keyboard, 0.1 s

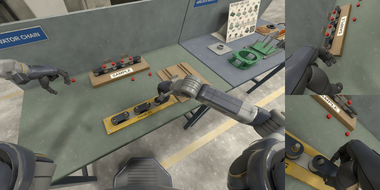R 111 524 360, 1 100 1, -45 -1 89, 20, tips 15 22 124, 15 68 125, 7 45 63, -10 43 56, -22 42 51. L -368 393 327, 0 100 0, -43 0 -90, 49, tips 15 -15 124, 24 -79 126, 6 -79 126, -10 -40 66, -21 -39 60. Base. Head 0 54. Camera 1435, 0 81 58, 100 0 0

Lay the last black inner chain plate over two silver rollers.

R> x15
